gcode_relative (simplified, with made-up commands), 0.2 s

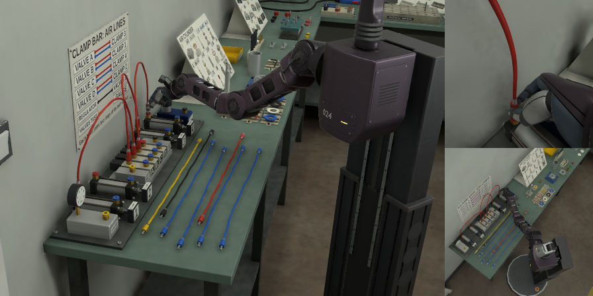R 246 -789 96, 59 -26 -76, -36 -93 4, 1, tips 15 31 104, 13 51 105, 5 38 52, -8 35 47, -17 32 46. Base. Camera 1131 990 924, -50 -74 -45, -84 55 3

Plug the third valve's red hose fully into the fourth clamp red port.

G91 G1 X-0.2 Y0.3 Z-0.1 A0.0 B0.0 C0.0 S0.0
